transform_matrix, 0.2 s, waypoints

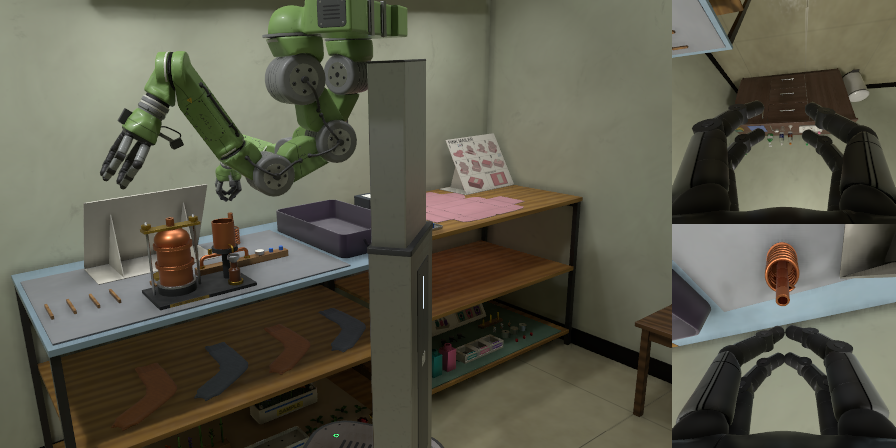R 675 -464 978, 32 -39 -86, 78 63 1, 0, tips 18 -6 147, 18 10 147, -18 7 147, -18 -7 147. L 373 493 1241, 40 41 -82, -71 71 0, 45, tips 18 31 146, 18 -31 147, -18 -31 147, -18 31 146. Base. Camera -481 1487 1454, 33 -91 -26, -94 -34 -4
right matrix: -0.543 0.775 0.322 0.675 0.672 0.631 -0.387 -0.464 -0.503 0.006 -0.864 0.978; gripper: 0.000; thumb: 0.018 -0.006 0.147; index: 0.018 0.010 0.147; middle: -0.018 0.007 0.147; ring: -0.018 -0.007 0.147
left matrix: -0.581 -0.707 0.403 0.373 -0.579 0.707 0.406 0.493 -0.572 0.002 -0.820 1.241; gripper: 0.045; thumb: 0.018 0.031 0.146; index: 0.018 -0.031 0.147; middle: -0.018 -0.031 0.147; ring: -0.018 0.031 0.146
base: 0.000 0.000 0.000

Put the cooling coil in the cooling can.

right matrix: -0.550 0.773 0.316 0.675 0.673 0.634 -0.381 -0.464 -0.495 0.003 -0.869 0.972; thumb: 0.018 -0.010 0.147; middle: -0.018 0.008 0.147; ring: -0.018 -0.009 0.147
left matrix: -0.581 -0.707 0.403 0.373 -0.579 0.707 0.406 0.492 -0.572 0.002 -0.820 1.241; gripper: 0.046; thumb: 0.018 0.032 0.147; ring: -0.018 0.031 0.147
base: 0.000 0.000 0.001
